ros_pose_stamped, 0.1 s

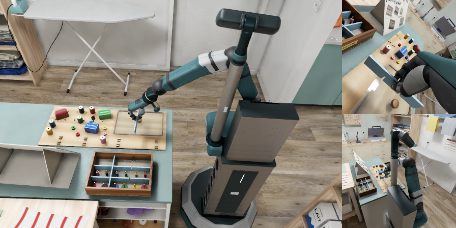R 29 575 126, 0 0 -100, -2 100 0, 0, tips 14 39 123, 20 53 125, 3 53 125. Base. Camera -860 421 1133, 68 -2 -73, 4 -100 6
pose: {position: {x: 0.0291, y: 0.5751, z: 0.1263}, orientation: {x: 0.011, y: -1.000, z: 0.001, w: 0.001}}
gripper: {position: 0.0000}
thumb: {thumb_x: 0.0139, thumb_y: 0.0388, thumb_z: 0.1231}
index: {index_x: 0.0204, index_y: 0.0534, index_z: 0.1247}
middle: {middle_x: 0.0034, middle_y: 0.0529, middle_z: 0.1246}
base: {forward: 0.0000, left: 0.0000, turn_left: 0.000}

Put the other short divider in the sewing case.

pose: {position: {x: 0.0298, y: 0.5750, z: 0.1265}, orientation: {x: 0.011, y: -1.000, z: 0.001, w: 0.001}}
gripper: {position: 0.0002}
thumb: {thumb_x: 0.0134, thumb_y: 0.0528, thumb_z: 0.1175}
index: {index_x: 0.0203, index_y: 0.0437, index_z: 0.1210}
middle: {middle_x: 0.0041, middle_y: 0.0464, middle_z: 0.1212}
base: {forward: -0.0626, left: 0.0001, turn_left: -0.003}
